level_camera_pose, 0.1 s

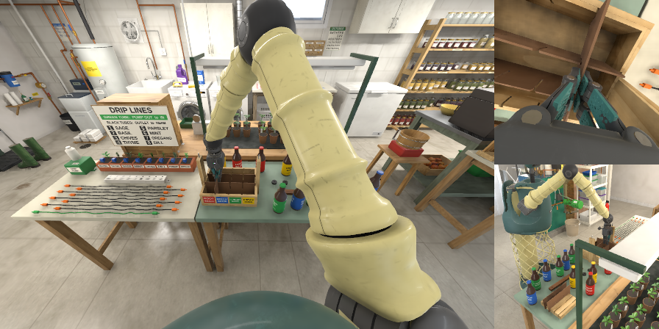R -157 609 657, -1 100 0, -100 -1 3, 2. Base. Camera 1514, 0 62 78, 100 0 0
R461652414499600500400499503002 B500500500

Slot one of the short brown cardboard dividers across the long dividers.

R461657414499600500400499503000
